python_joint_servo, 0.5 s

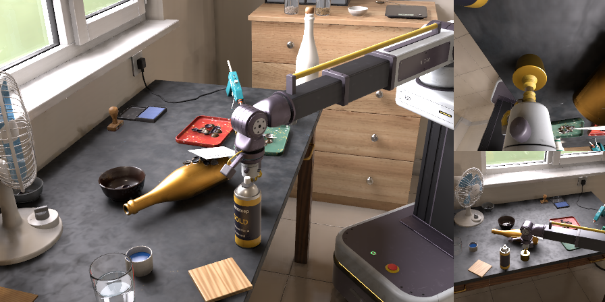R joints -10 87 155 155 0 -87 149, 827 135 41, 0 0 -100, 66 -75 0, 0. Torso joints 530. Camera 1363 1081 716, -40 -80 -46, -89 46 -3
arm.servo_j([-0.171, 1.525, 0.155, 0.155, 0.002, -1.526, 2.592])
arm.gripper.move(0.000)
torso.move(0.530)

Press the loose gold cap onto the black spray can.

arm.servo_j([-0.185, 1.642, 0.160, 0.160, 0.002, -1.643, 2.607])
